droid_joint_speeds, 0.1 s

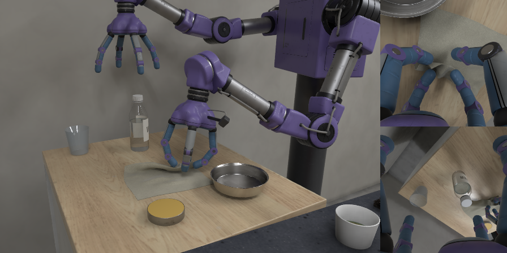R joints 77 -21 38 108 156 20, 737 0 275, 0 0 -100, -36 93 0, 195, tips 0 -110 179, 109 0 179, 0 109 179, -109 0 179. L joints 18 11 106 62 -145 -44, 588 349 39, 20 13 -97, 18 97 17, 41, tips 0 31 179, 30 -7 174, 5 -29 172, -31 0 179. Camera 721 1176 401, -17 -94 -29, -99 17 0

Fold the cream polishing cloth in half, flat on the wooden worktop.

[0.00, 0.00, 0.00, 0.00, 0.00, 0.00, 0.00, 0.000, 0.000, 0.000, 0.000, 0.000, 0.000, 0.000, 0.000, 0.000, 0.000, 0.000, 0.000, 0.00, 0.00, 0.00, 0.00, 0.00, 0.00, 0.77, 0.000, 0.000, 0.000, -0.006, 0.009, 0.007, 0.000, 0.000, 0.000, 0.000, 0.000, 0.000]
